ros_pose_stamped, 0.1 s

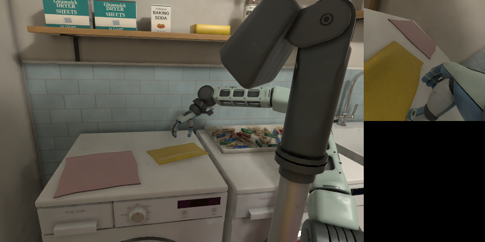R 859 210 907, -2 11 -99, -17 98 11, 55, tips 13 5 104, 18 73 105, 3 73 105, -11 74 102, -23 76 91. Camera -96 398 1294, 93 -18 -31, -18 -98 3
pose: {position: {x: 0.8586, y: 0.2099, z: 0.9069}, orientation: {x: 0.086, y: -0.995, z: -0.056, w: 0.007}}
gripper: {position: 0.0554}
thumb: {thumb_x: 0.0128, thumb_y: 0.0054, thumb_z: 0.1043}
index: {index_x: 0.0176, index_y: 0.0734, index_z: 0.1051}
middle: {middle_x: 0.0032, middle_y: 0.0734, middle_z: 0.1051}
ring: {ring_x: -0.0105, ring_y: 0.0740, ring_z: 0.1024}
little: {little_x: -0.0228, little_y: 0.0756, little_z: 0.0914}

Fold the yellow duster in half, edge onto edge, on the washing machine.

pose: {position: {x: 0.8377, y: 0.2395, z: 0.9111}, orientation: {x: 0.107, y: -0.994, z: -0.036, w: 0.010}}
gripper: {position: 0.0557}
thumb: {thumb_x: 0.0126, thumb_y: 0.0058, thumb_z: 0.1043}
index: {index_x: 0.0175, index_y: 0.0731, index_z: 0.1051}
middle: {middle_x: 0.0032, middle_y: 0.0735, middle_z: 0.1051}
ring: {ring_x: -0.0105, ring_y: 0.0742, ring_z: 0.1024}
little: {little_x: -0.0227, little_y: 0.0752, little_z: 0.0918}
